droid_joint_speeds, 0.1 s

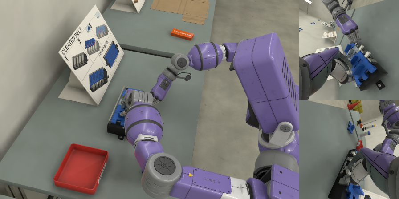R joints -47 113 73 100 -56 40 86, 577 -231 877, 57 6 -82, -10 99 0, 15, tips 15 25 124, 15 67 125, 6 44 75, -10 40 66. L joints 132 16 -96 81 83 -43 -23, 636 -93 932, 50 5 -86, -10 99 0, 22, tips 15 -28 125, 24 -65 125, 7 -65 125, -10 -40 66. Torso joints 310. Base. Camera 322 687 1818, 19 -69 -70, -94 -33 7

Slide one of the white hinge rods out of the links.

[0.02, -0.01, 0.01, -0.01, 0.02, 0.03, -0.01, 0.84, 0.000, 0.000, 0.000, 0.000, 0.000, 0.000, 0.000, 0.000, 0.000, 0.000, 0.000, 0.000, 0.00, 0.00, 0.00, 0.00, 0.00, 0.00, 0.00, 0.77, 0.000, 0.000, 0.000, 0.000, 0.000, 0.000, 0.000, 0.000, 0.000, 0.000, 0.000, 0.000, 0.000, 0.000, 0.000, 0.00]
